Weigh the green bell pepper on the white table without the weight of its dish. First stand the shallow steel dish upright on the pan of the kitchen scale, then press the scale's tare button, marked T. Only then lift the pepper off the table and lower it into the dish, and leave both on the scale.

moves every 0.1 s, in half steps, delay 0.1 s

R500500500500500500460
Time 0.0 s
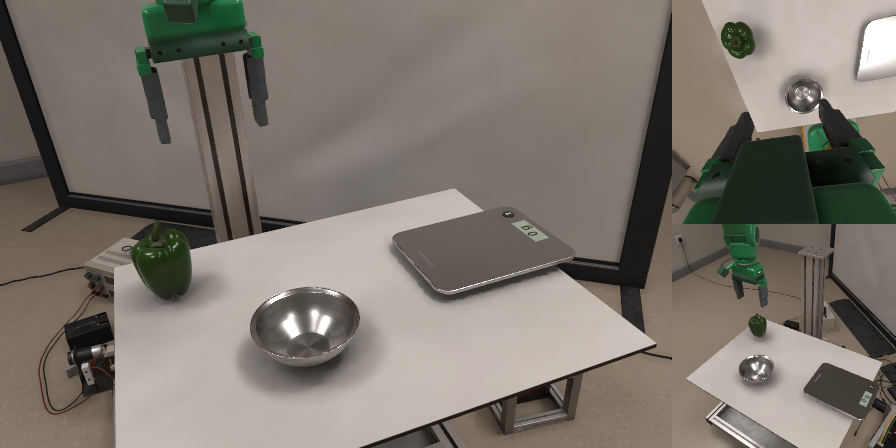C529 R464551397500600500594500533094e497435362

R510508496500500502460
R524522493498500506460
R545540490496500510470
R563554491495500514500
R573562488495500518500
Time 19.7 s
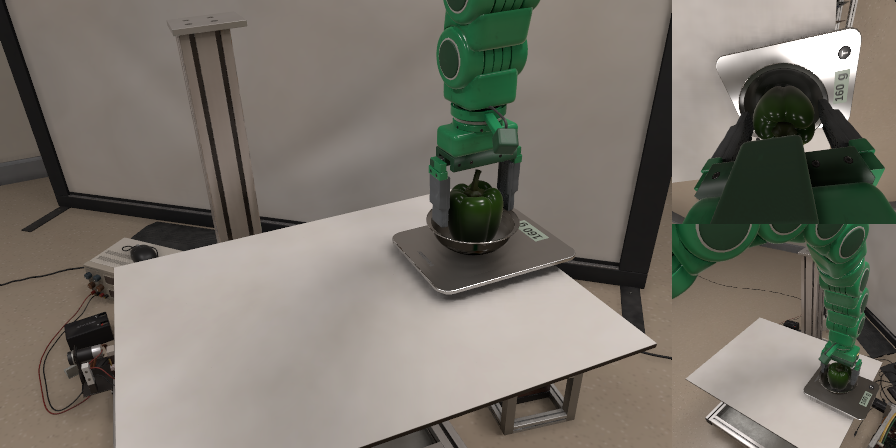C529 R543598426500600500594500533094e554472396

R502470500
R502448498
R502428498
R500414496
R498412494
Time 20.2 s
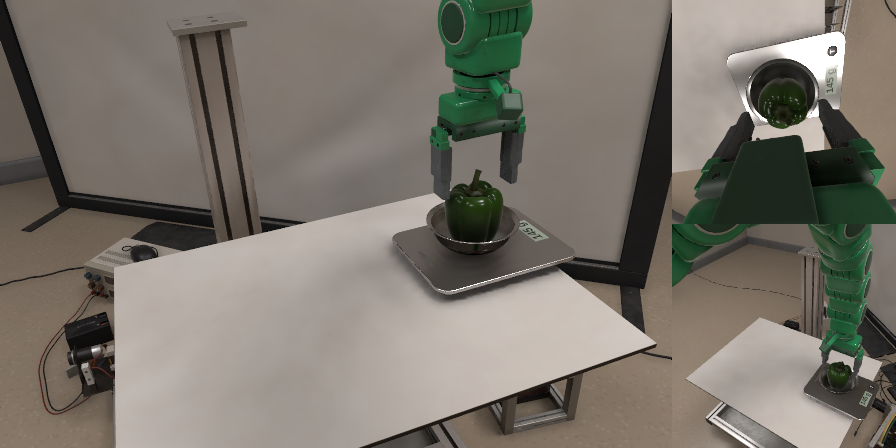C529 R543585426500600501594499533094e557462394

R498422496
R498442500
R500468500
R500486500
hold
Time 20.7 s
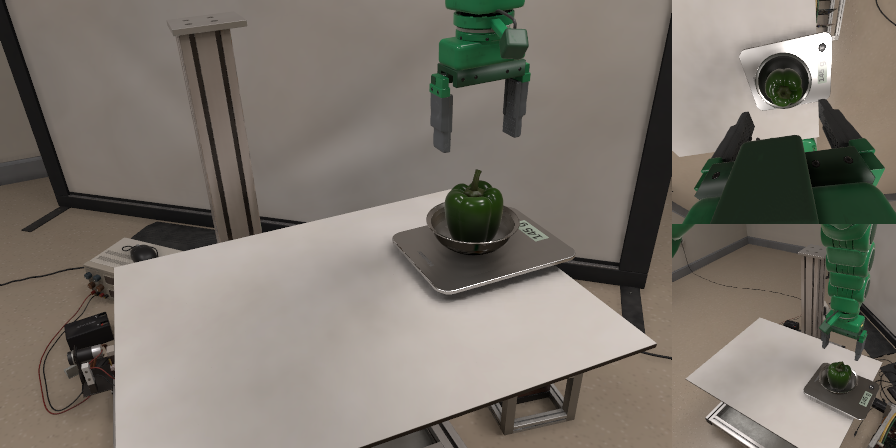C529 R543570426500600500594499533094e559447390

R500498500
hold
hold
hold
hold
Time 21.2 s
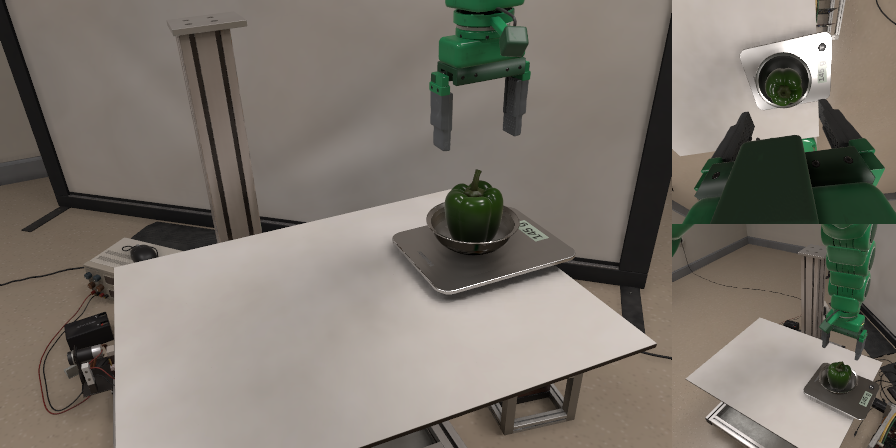C529 R543570426500600500594500533094e559447390

hold
hold
hold
hold
hold
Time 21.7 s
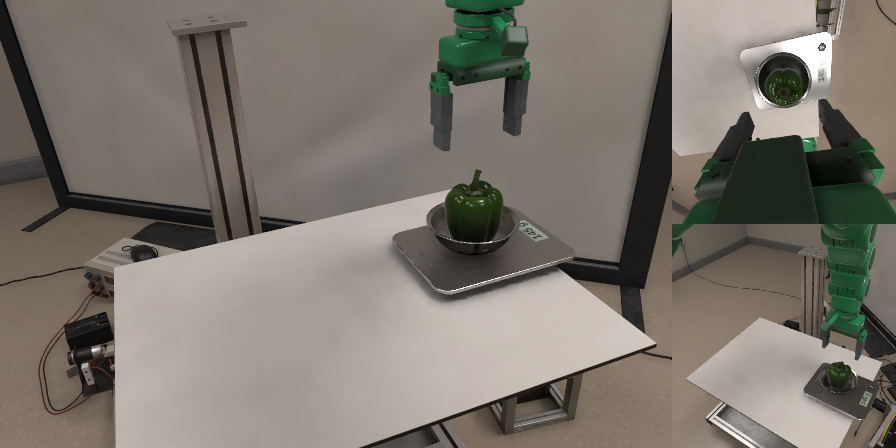C529 R543570426500600500594500533094e559447390

done
